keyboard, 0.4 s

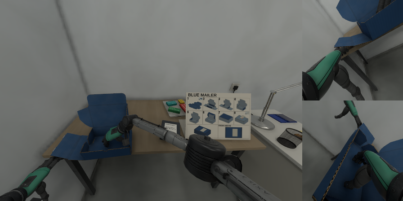R -203 523 386, -3 99 16, -99 -1 -13, 77, tips 14 0 124, 18 92 124, 4 91 125, -12 93 122, -28 94 107. L -442 566 232, 3 94 35, 17 34 -93, 96, tips 15 36 107, 21 -130 107, 4 -129 109, -13 -129 106, -30 -123 86. Base. Camera 1290, 1 50 87, 100 -1 0

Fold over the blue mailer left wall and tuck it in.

R> x3 L> d32 r43 w28 q8 l10 thumb 1 -27 13 index -1 17 9 middle 0 10 4 ring 0 4 3 little 1 4 4
